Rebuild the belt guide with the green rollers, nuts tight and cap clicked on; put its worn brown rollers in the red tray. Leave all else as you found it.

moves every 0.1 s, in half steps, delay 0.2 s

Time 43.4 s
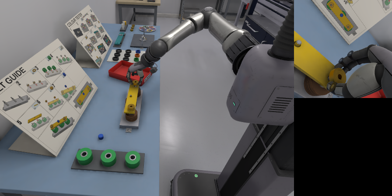C540 R486625430503600501402503518022t513521604i520555605m505556605r492534550e569562466

R431510485t500512497i499495499m500493498r500501498
R415536482500496500500t500514496i499494498m500492497r500501499
R410550479500496500500t501516495i499493498
R413564482500496502500m500491496r500501499
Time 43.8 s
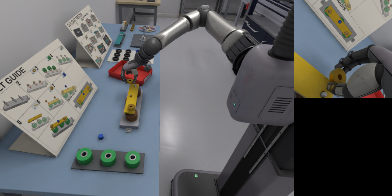C540 R475625428504600501402503517022t513521604i520555605m505556606r492535548e559559462

R421572484500496502500
R439574488500496502500
R457568490
R474556494
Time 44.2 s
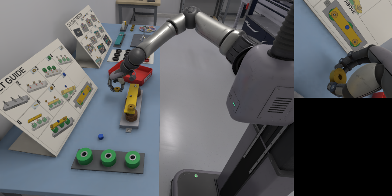C540 R461637426504600501401504514021t512521604i520555605m505556605r492536547e545561454

R486544497
R494530497e490524495
R498518498t501511498i500496499m500493498e494518497
R500508498
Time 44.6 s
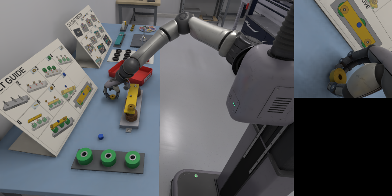C540 R457646425503600501401503514021t512521604i520555605m505556605r492536547e540565450

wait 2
Rt500506499i500498500m500497499
R502498498t500500499i499500500m500499500
Rt500498500i500501500m500501500
R502496498t500497500i500503500m500503500
